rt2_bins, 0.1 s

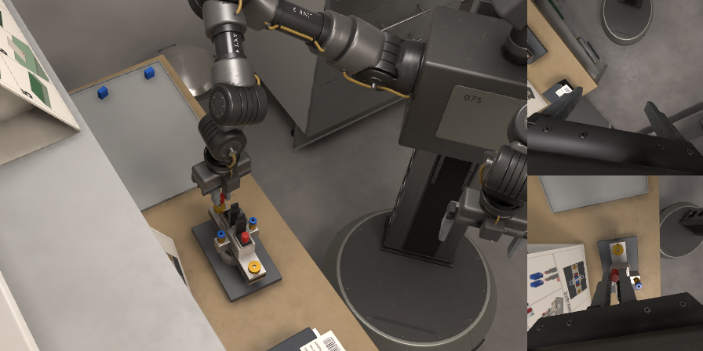R 387 -510 170, 0 -1 -100, -75 67 0, 15. L 457 -19 342, 0 0 -100, 0 100 0, 110. Base. Camera 1225 -267 1502, -56 -11 -82, -25 97 5

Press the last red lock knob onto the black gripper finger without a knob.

0 129 131 125 128 128 124 239 128 128 128 128 128 128 0 128 128 128
